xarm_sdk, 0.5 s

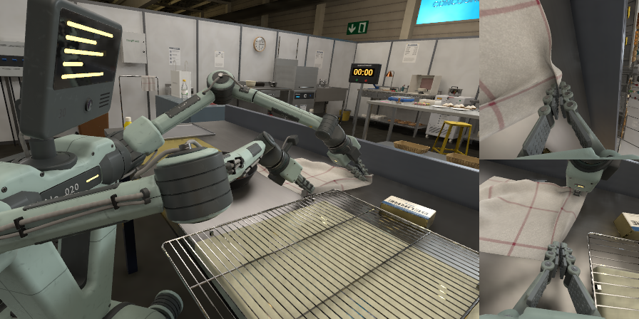R 574 377 938, 56 56 -61, 70 -71 -1, 2. L 752 510 950, 60 42 -68, 53 43 73, 2. Camera 510 -400 1268, -18 93 -32, 98 20 5
right.set_servo_cartesian([573.6, 377.0, 938.2, -179.2, -52.5, 44.1])
right.set_gripper_position(18)
left.set_servo_cartesian([752.1, 510.4, 949.8, 133.1, 2.1, 127.0])
left.set_gripper_position(17)

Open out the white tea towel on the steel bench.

right.set_servo_cartesian([574.2, 376.9, 934.0, -179.5, -52.0, 44.2])
right.set_gripper_position(193)
left.set_servo_cartesian([752.8, 511.0, 948.6, 133.1, 2.1, 127.0])
left.set_gripper_position(0)
